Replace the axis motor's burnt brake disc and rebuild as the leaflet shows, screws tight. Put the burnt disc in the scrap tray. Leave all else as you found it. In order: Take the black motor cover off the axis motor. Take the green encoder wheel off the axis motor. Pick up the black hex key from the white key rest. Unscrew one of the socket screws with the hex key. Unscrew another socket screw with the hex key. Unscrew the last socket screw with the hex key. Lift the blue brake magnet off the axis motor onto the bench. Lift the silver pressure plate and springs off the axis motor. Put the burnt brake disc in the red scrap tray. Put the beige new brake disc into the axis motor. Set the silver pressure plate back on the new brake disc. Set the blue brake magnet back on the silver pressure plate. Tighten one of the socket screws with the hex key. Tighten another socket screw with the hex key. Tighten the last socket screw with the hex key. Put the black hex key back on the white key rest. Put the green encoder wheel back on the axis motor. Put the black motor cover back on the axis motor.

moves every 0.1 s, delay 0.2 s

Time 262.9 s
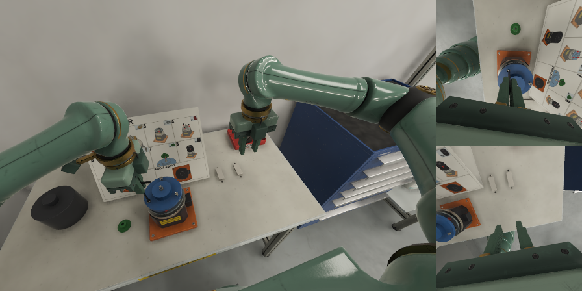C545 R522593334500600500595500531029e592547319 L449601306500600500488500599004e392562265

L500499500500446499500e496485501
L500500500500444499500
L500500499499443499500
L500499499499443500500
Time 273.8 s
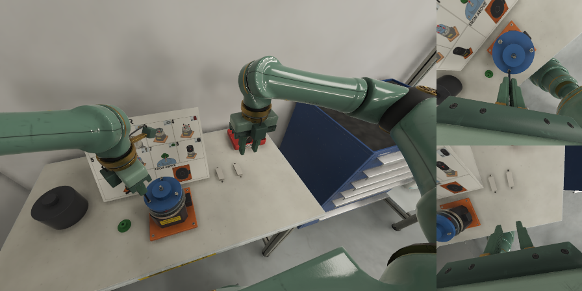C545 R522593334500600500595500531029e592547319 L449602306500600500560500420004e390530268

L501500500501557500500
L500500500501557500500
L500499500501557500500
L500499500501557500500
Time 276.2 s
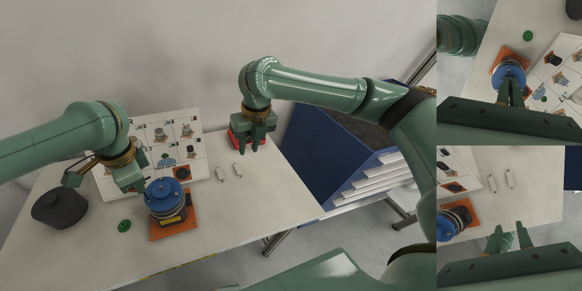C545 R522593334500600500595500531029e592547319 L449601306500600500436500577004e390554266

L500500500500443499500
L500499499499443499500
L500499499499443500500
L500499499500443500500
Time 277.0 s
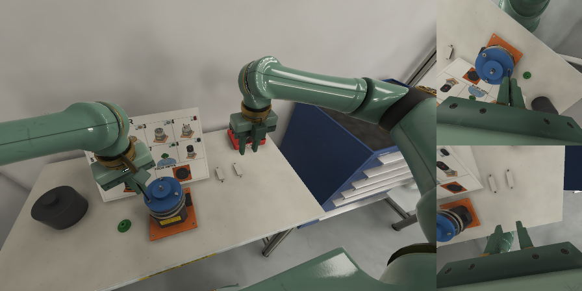C545 R522593334500600500595500531029e592547319 L449600306500600500435500424004e389538267

L501500499499443500500
L501499499500443500500
L500499499500444499500
L500499499500443499500
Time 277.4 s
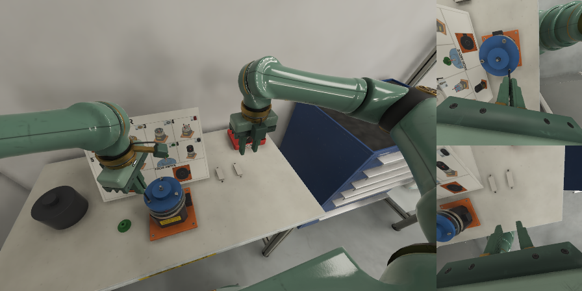C545 R522593334500600500595500531029e592547319 L449601306500600500501500400004e389533268

L500500500499443499500
L500500500499443500500
L500499500500443500500e505486501
L501499499500443500500
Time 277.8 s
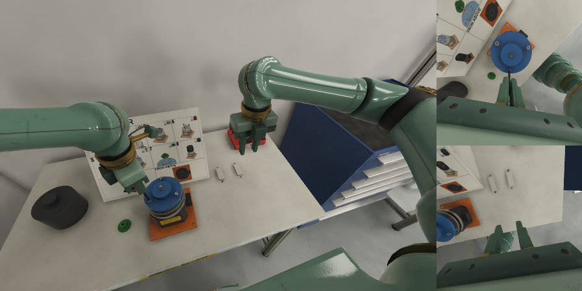C545 R522593334500600500595500531029e592547319 L449601306500600500574500432004e391526268

L500500499500444499500
L500500499500443499500
L500499499500443500500
L500499499499445500500
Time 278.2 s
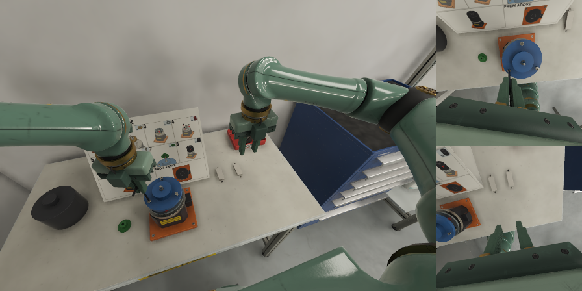C545 R522594334500600500595500531029e592547319 L449601306500600500600500508004e393520268

L500499500500462500500
L500500500500483500500
hold
hold
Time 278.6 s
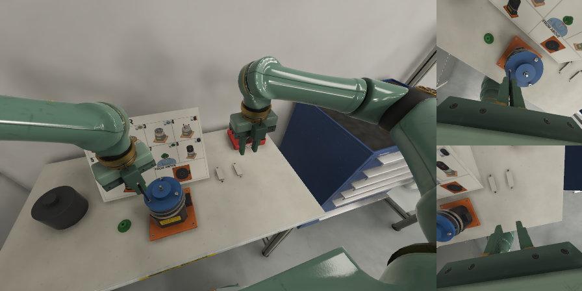C545 R522594334500600500595500531029e592547319 L449601306500600500575500567004e397513269

hold
L501501499
L501503499
L500504499
L500503500500501500500
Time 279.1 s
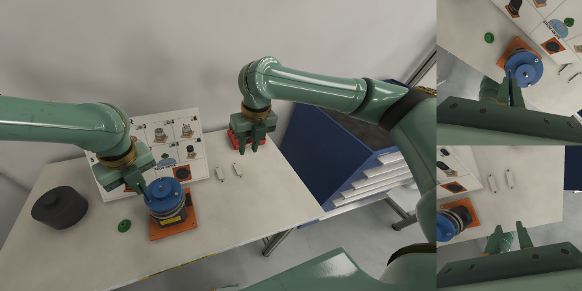C545 R522594334500600500595500531029e592547319 L449602306500600500575500567004e397514269

L500502499500518500500
L500500499500540500500
L500500500500554499500
L500500500500557500500
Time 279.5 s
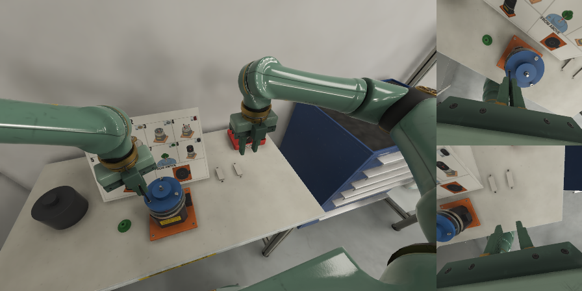C545 R522594334500600500595500531029e592547319 L449602306499600500590501544004e395517269

L500500500500557500500
L500500500500556500500
L500500500500557500500
L500500500501557500500
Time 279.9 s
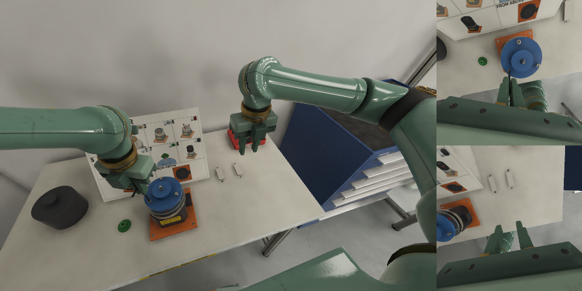C545 R522594334500600500595500531029e592547319 L449602306500600499594500465004e392524269

L500500500501557500500
L500500500501556500500
L500500500501557500500
L500500500501557500500
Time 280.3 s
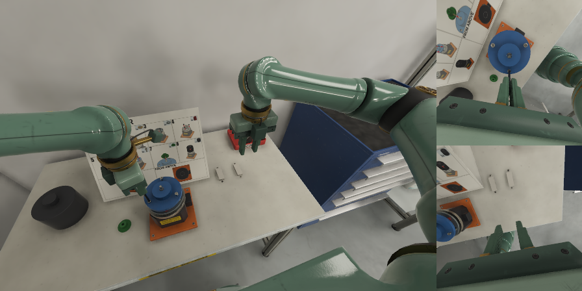C545 R522594334500600500595500531029e592547319 L449603306500600500548500412004e391529268

L500500500501557500500
L500500500501557501500
L500500500501557501500
L500500500501556500500
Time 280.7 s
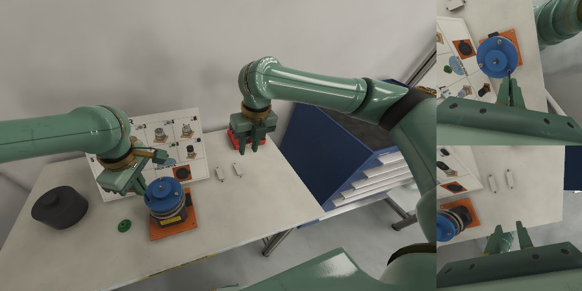C545 R522594334500600500595500531029e592547319 L449603306500600500468500405004e389536268

L500500500500556500500
L500500500501557500500
L500500500501557500500
L500500500501557500500
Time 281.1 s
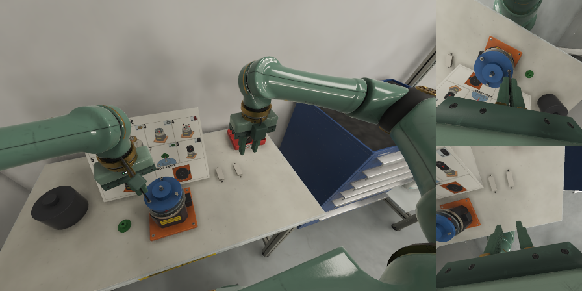C545 R522594334500600500595500531029e592547319 L449603306500600499409500458004e389542267

L500500501501557500500
L500500501501557501500
L500500500501557501500
L500500500501556500500e502519498
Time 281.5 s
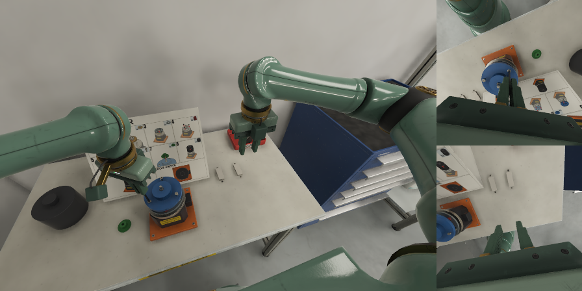C545 R522594334500600500595500531029e592547319 L449603306500600499412500548004e389549267

L500500500501556500500
L500500500501555500500
L500498500501539500500
L500495500
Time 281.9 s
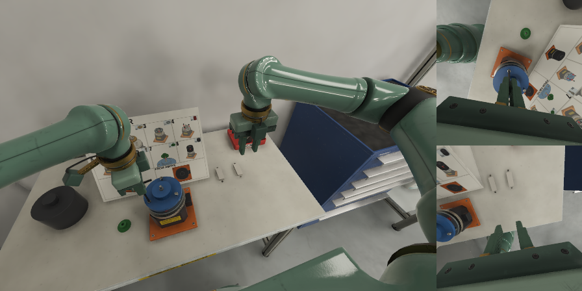C545 R522593334500600500595500531029e592547319 L449602306500600500474500597004e390556266

L500494500500501500500
L500496500500480500500
L500498500500458500500
L500498499500446500500
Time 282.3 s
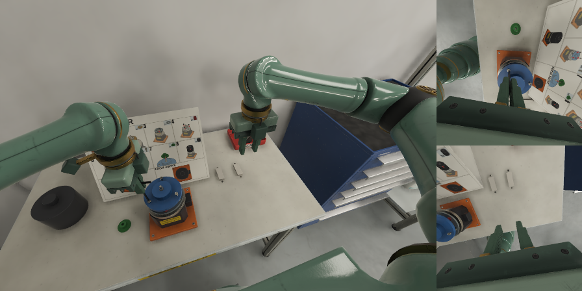C545 R522593334500600500595500531029e592547319 L449601306500600500478500597004e390555266

L500499499500444499500
L500500499499443499500
L500500499499443499500
L500499499499443500500
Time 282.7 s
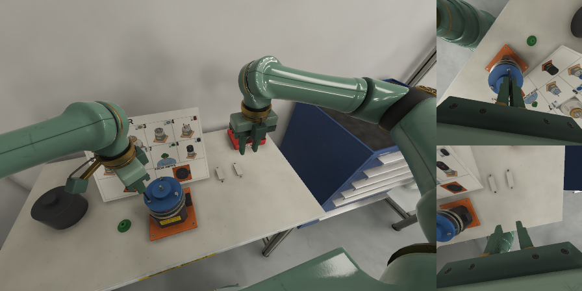C545 R522593334500600500595500531029e592547319 L449601306500600500415500552004e389548266

L500499499500444500500e500487501
L500499500500443500500
L500500499500443500500
L500500500500443500500
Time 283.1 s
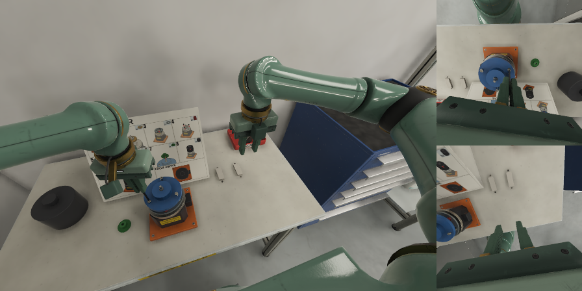C545 R522593334500600500595500531029e592547319 L448601306500600500401500484004e388543267

L501500499500444499500
L501499499500443499500
L500499499499444499500
L500499500499443500500
